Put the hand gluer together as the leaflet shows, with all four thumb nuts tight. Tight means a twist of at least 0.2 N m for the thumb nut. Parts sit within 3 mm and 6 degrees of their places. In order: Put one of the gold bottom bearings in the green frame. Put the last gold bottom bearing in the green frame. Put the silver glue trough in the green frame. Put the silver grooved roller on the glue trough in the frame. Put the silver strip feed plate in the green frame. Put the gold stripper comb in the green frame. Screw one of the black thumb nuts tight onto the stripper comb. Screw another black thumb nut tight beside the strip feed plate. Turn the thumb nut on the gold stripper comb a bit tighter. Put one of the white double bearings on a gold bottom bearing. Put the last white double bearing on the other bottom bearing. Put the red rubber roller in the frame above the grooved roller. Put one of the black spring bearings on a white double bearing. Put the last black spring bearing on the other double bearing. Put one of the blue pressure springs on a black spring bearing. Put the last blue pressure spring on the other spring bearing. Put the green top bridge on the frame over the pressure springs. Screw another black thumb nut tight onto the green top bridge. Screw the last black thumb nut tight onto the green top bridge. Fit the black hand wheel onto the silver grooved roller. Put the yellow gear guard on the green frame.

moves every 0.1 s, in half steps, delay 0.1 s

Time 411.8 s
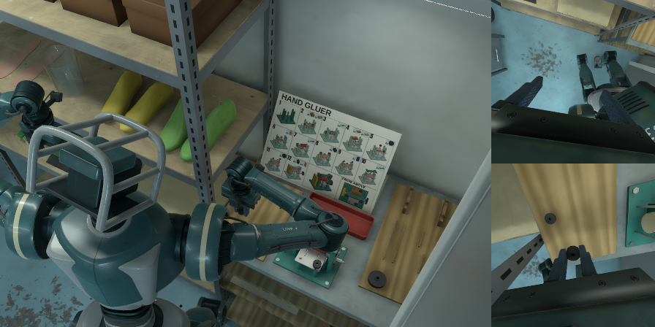C552 R493826456501600496589497455023e549777411 L373748454497600499587502450110e304726448

R552444467
R558450465
R563452464
R564452466
R566460464
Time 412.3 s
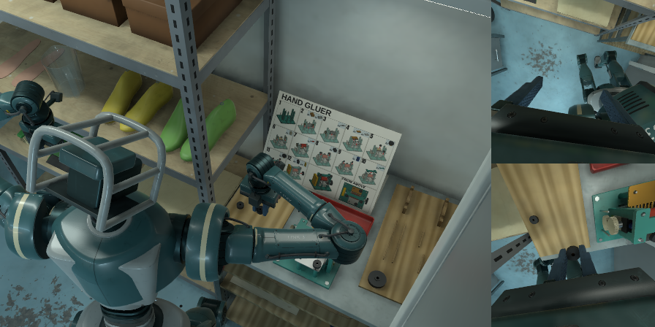C552 R509812447501600496589497455023e554760391 L373748454497600499587502450110e304726448

R567470463
R569484459
R570494456e477436418
R571498455
R573500457
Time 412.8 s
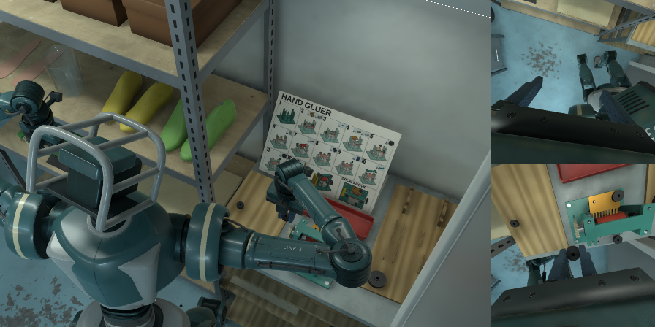C552 R528808436501600496589497455023e550741368 L373748454497600499587502450110e304726448

R574500456
R573500457
R574500458
R574502458
R573508457
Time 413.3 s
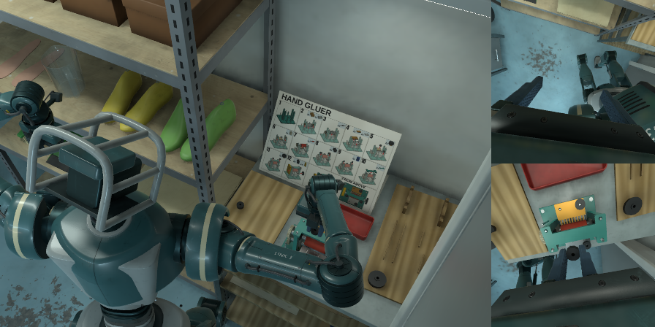C552 R548808424501600495589497455023e541732355 L373748454497600499587502450110e304726448

R566514462
R546522474e493504490
R524526485
R508516494
hold
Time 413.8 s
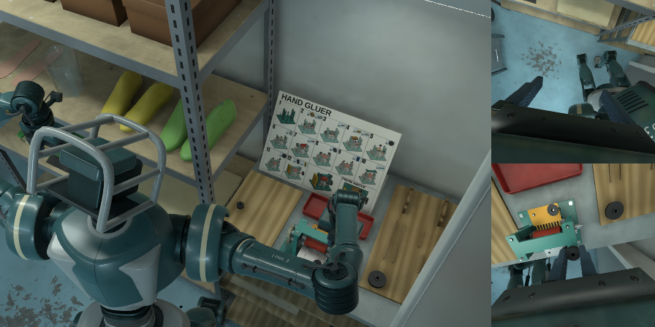C552 R559813418501600495589497455023e540732353 L373748454497600499587502450110e304727448

R500500500
hold
R500502500
R497506500
R493508498
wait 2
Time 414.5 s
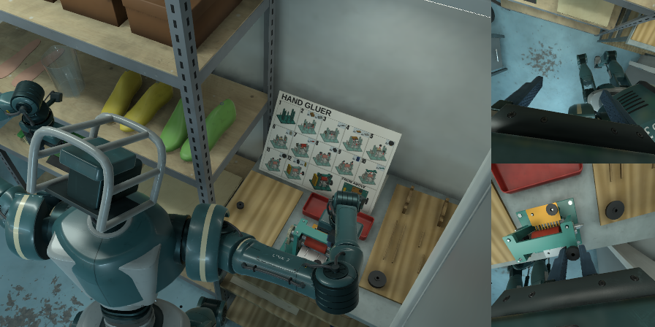C552 R558814417501600495589497455023e540732353 L373748454497600499587502450110e304727448

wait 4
R498502501
hold
R500504500
hold
R500502500
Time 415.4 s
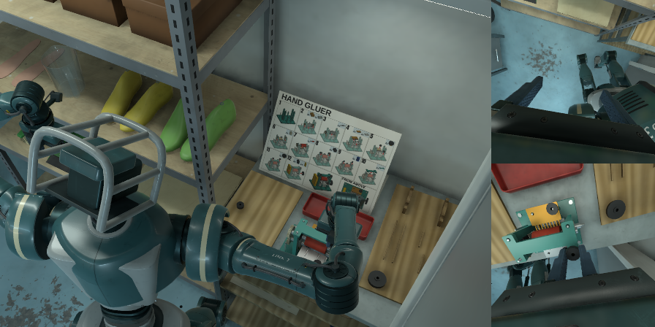C552 R558815418501600495589497455023e540732353 L373748454497600499587502450110e304727448

R500504500
hold
R500500500
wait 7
R498502501
R498504501
hold
R500504500
R500504500500502500500
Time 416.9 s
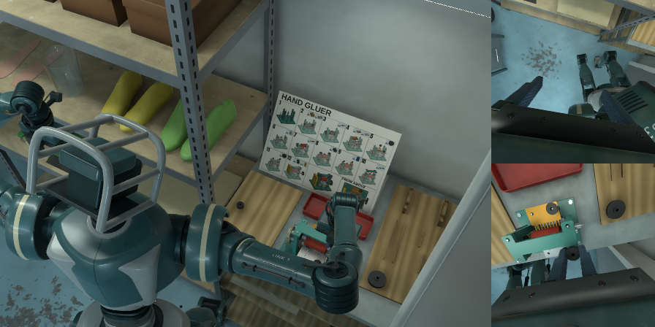C552 R558815417501600495589497455023e540732353 L373748454497600499587502450110e304727448

R500504500500528500500
R498500501500566500500
R500500503500588500500
R500502503500592500500
R500502503500592500500
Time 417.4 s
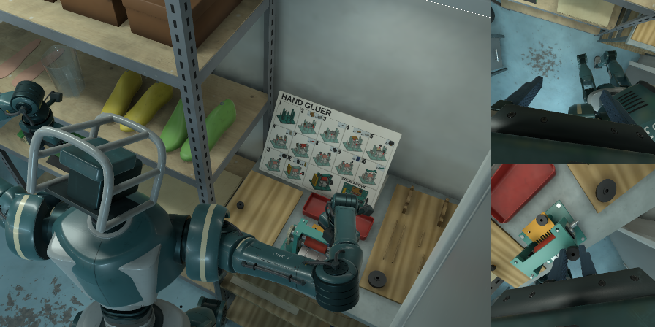C552 R556815417498600495549497413023e540730354 L373748454497600499587502450110e304727448

R500504503500592500500
R500504503500592500500
R500504503500592500500
R500502503500592500500
R500502503500594500500
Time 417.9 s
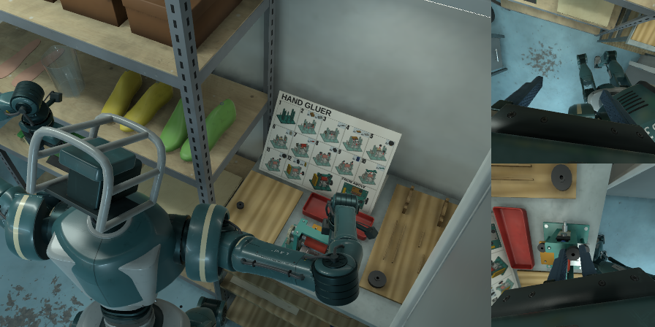C552 R553816418495600498457497410023e539727356 L373748454497600499587502450110e304727448

R500502503500592500500
R500504503500592500500
R500504503500592500500
R500502503500592500500
R500502503500594500500
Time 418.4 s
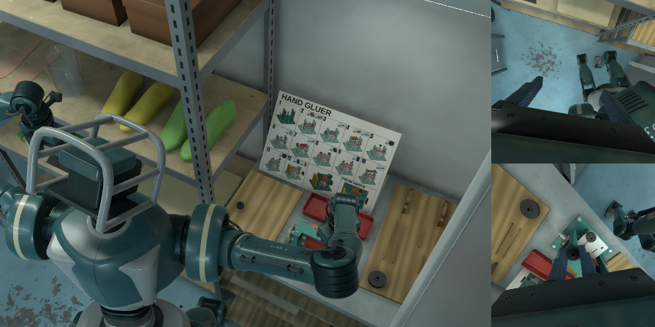C552 R552816421496600502406497466023e539723358 L373748454497600499587502450110e304727448

R500502503500594500500
R500504503500592500500
R500502503500592500500
R500502503500592500500
R500504503500592500500
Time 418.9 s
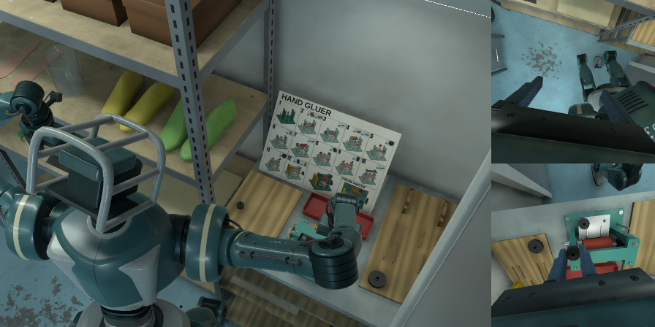C552 R554816423499600505414497551023e538719361 L373748454497600499587502450110e304727448

R500504503500594500500
R500502503500594500500
R500502503500592500500
R500504503500592500500
R500502503500592500500
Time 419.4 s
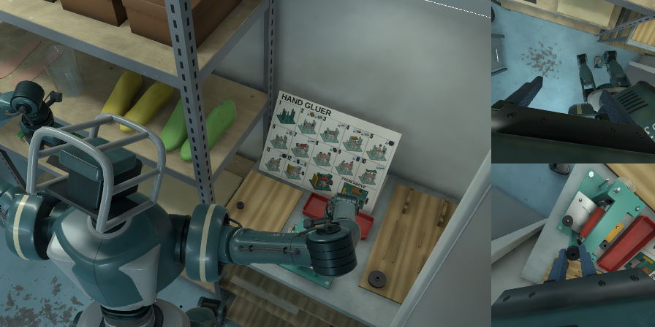C552 R557816423503600504484497599023e537714365 L373748454497600499587502450110e304727448

R500502503500592500500
R500504503500592500500
R500504503500592500500
R500502503500594500500
R500502503500590500500
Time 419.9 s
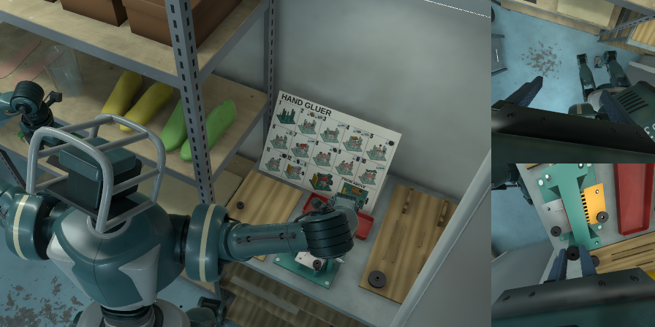C552 R559816421505600500566497575023e535708372 L373748454497600500587502450110e304727448

R500502503500560500500
R500502503500524500500
hold
hold
R500500500500500500500
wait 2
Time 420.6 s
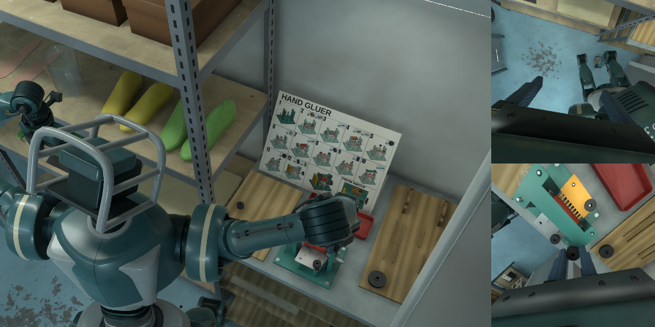C552 R559816420505600499584497554023e534705375 L373748454497600499587502450110e304727448

hold
R500500500500498500514
R500500500500498500510
R500500500500500500500
hold
R500500500500490500500
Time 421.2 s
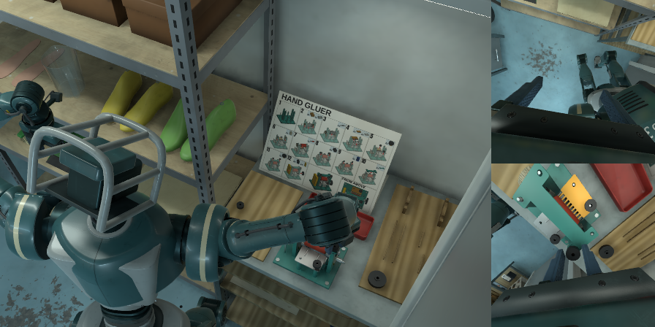C552 R559816420505600499584497555033e534706375 L373748454497600499587502450110e304727448

R501502502500450500500
R500504503500412500500
R500502500500396500500
R500500500500394500500
R500500500500394500500
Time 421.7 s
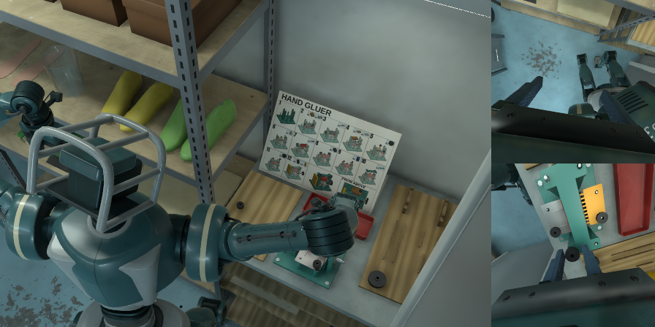C552 R558816423505600502533497594033e536711369 L373748454497600499587502450110e304727448

R500500500500394500500
R500500500500392500500
R500500500500394500500
R500500500500394500500e506524478
R500500500500394500500
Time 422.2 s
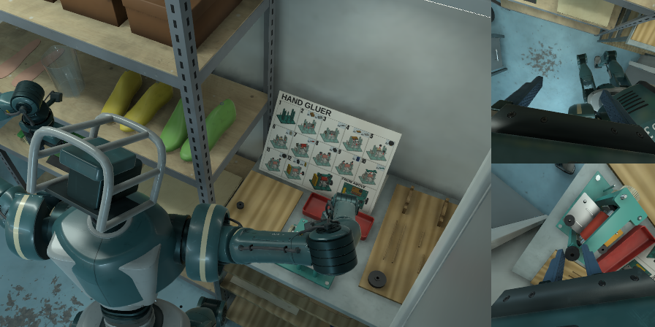C552 R555816424500600505431497572033e538717363 L373748454497600499587502450110e304727448

R500500500500392500500
R500500497500392500500
R499500498500394500500
R498500501500394500500
R498500501500394500500
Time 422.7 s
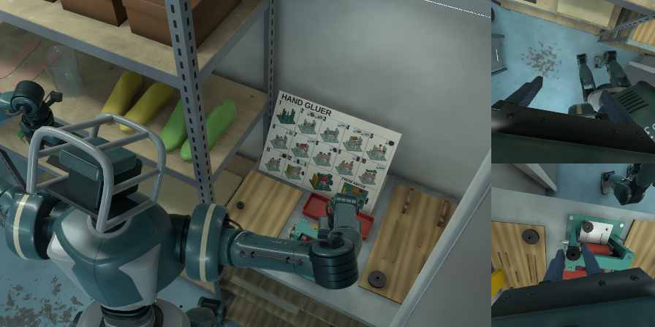C552 R552816422496600503401497490033e538721359 L373748454497600499587502450110e304727448

R500502500500392500500
R500502500500392500500
R500500500500394500500e503518488
R500500500500394500500
R500500500500394500500
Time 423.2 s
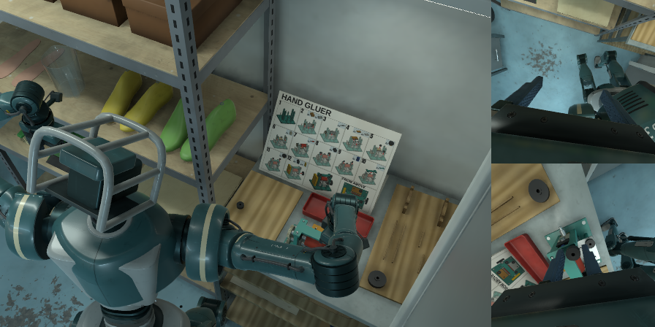C552 R553816418495600499456497410033e539725357 L373748454497600499587502450110e304727448

R501500502500394500500
R500500500500392500500
R502500499500392500500
R500500500500392500500e501514492
R500500500500394500500
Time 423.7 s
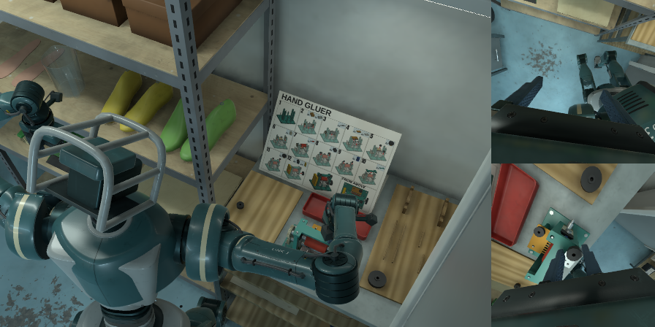C552 R556816417499600496552497415033e540728355 L373748454497600499587502450110e304727448

R500500500500404500500
R500500500500442500500
hold
hold
R500500500500500500467
